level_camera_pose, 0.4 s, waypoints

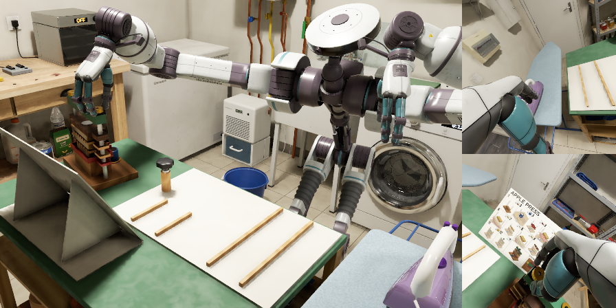R -383 419 1152, -1 100 1, -51 1 -86, 34, tips 21 31 153, 33 85 155, 9 85 154. L 412 398 997, 0 100 0, 18 0 98, 119, tips 21 14 152, 30 -130 154, 6 -130 154. Camera 684, 1 44 90, 100 -3 0
R404605538499600501449501414034t500500500i500500500m500500500 L603599499500600500518500598119t500500500i500500500m500500500

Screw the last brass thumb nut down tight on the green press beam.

R404605539500600501523500403027t501504500i500495500m500495500 L603600499500600500518500598119
